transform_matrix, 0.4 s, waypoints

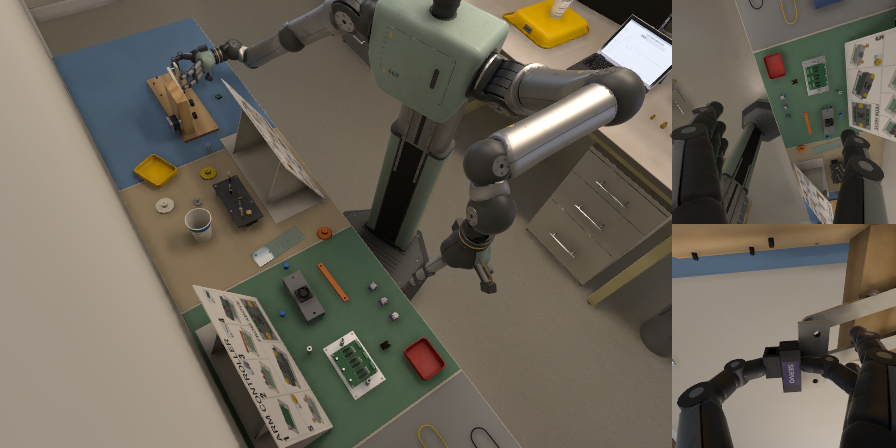R 278 -841 994, 95 -32 0, 32 95 0, 30, tips 0 -26 129, 23 78 145, 0 22 130, -23 79 145. L 559 363 1327, 0 0 -100, 77 -63 0, 126, tips 0 76 145, 23 -74 147, 0 -74 147, -23 -74 147. Base. Camera 1072 377 2160, -47 -27 -84, -60 79 8
right matrix: -0.001 0.325 0.946 0.278 0.003 0.946 -0.325 -0.841 -1.000 0.002 -0.002 0.994; gripper: 0.030; thumb: 0.000 -0.026 0.129; index: 0.023 0.078 0.145; middle: 0.000 0.022 0.130; ring: -0.023 0.079 0.145
left matrix: 0.633 0.774 0.000 0.559 0.774 -0.633 -0.002 0.363 -0.001 0.002 -1.000 1.327; gripper: 0.126; thumb: 0.000 0.076 0.145; index: 0.023 -0.074 0.147; middle: 0.000 -0.074 0.147; ring: -0.023 -0.074 0.147
base: 0.000 0.000 0.000

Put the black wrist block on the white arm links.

right matrix: -0.002 0.325 0.946 0.283 0.003 0.946 -0.325 -0.843 -1.000 0.002 -0.003 0.995; gripper: 0.015; thumb: 0.000 -0.012 0.122; middle: 0.000 -0.001 0.117; ring: -0.023 0.078 0.145
left matrix: 0.633 0.774 0.001 0.559 0.774 -0.633 -0.002 0.363 -0.001 0.002 -1.000 1.327
